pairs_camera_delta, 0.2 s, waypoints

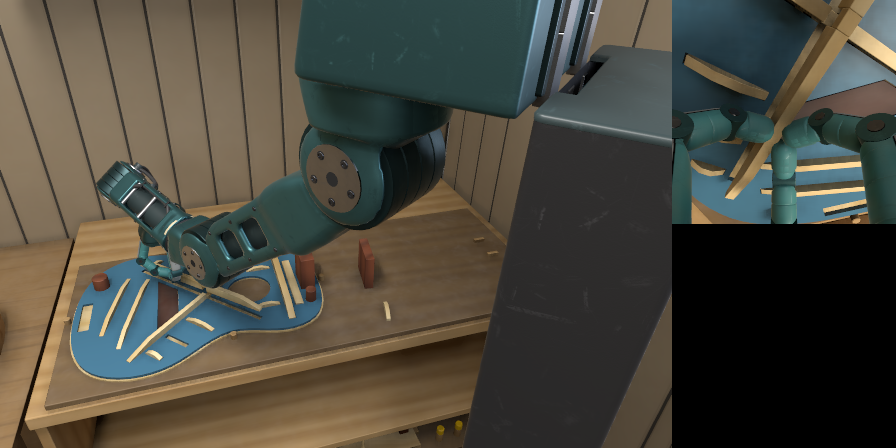R -334 109 1015, -1 89 46, -49 40 -77, 6, tips 0 -17 136, 7 4 136, -8 5 134. Base. Camera 665, 0 -85 -52

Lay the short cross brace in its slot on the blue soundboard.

position x=+0 y=+1 z=+2 rotation rx=-0.6 ry=-0.5 rz=+0.8 grip=-6 thumb thumb_x=+0 thumb_y=+10 thumb_z=-7 index index_x=-6 index_y=-9 index_z=-7 middle middle_x=-1 middle_y=-3 middle_z=+0 | base forward=+0 left=+0 turn_left=+0.0
